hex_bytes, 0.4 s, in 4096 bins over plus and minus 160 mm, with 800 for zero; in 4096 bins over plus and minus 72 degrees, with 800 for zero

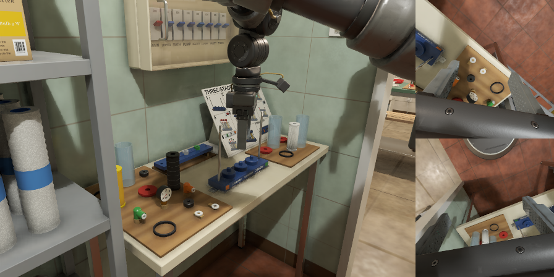R 533 59 844, 0 100 0, -80 0 -60, 110. L 92 247 691, 0 100 0, -23 0 -97, 76. Base. Camera 481, 0 34 94, 100 -1 0

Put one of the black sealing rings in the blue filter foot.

8008008008008008000004FA990AD97FE7FE6854F2800800800
